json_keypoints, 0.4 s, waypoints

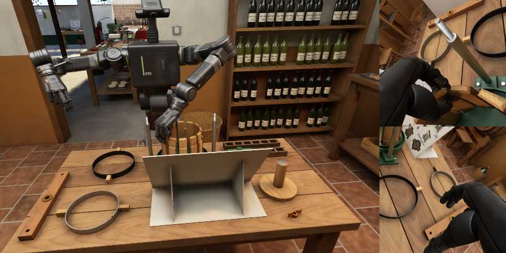R 423 -383 307, -2 2 -100, 80 60 0, 79, tips 15 -1 126, 23 92 125, 6 92 125, -10 40 66, -22 39 60. L 539 43 177, 2 -2 -100, -51 86 -2, 10, tips 14 -33 124, 24 -57 126, 5 -57 125, -10 -43 56, -22 -41 51. Base. Camera 1398 84 664, -89 7 -45, 9 100 -2
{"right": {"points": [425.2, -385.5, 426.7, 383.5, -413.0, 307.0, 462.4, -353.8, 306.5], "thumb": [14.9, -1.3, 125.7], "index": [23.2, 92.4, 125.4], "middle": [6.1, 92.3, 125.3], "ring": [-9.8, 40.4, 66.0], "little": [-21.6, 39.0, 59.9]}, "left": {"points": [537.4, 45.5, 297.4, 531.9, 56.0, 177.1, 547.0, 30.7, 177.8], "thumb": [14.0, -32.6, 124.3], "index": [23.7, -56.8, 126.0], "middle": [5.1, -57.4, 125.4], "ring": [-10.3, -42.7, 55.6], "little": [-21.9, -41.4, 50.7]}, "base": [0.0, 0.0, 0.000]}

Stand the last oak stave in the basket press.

{"right": {"points": [458.2, -373.9, 338.3, 415.1, -382.7, 218.8, 490.1, -342.9, 219.0], "thumb": [15.0, 4.7, 124.2], "index": [23.2, 87.0, 125.2], "middle": [6.1, 84.7, 125.3], "ring": [-9.8, 39.9, 65.6], "little": [-21.1, 39.3, 59.1]}, "left": {"points": [536.9, 45.6, 319.1, 527.6, 62.8, 198.6, 550.6, 24.2, 199.7], "thumb": [14.9, -24.9, 124.3], "index": [23.6, -67.0, 125.9], "middle": [5.1, -66.6, 125.5], "ring": [-10.3, -41.7, 57.6], "little": [-20.9, -39.4, 53.7]}, "base": [0.4, 0.3, 0.000]}
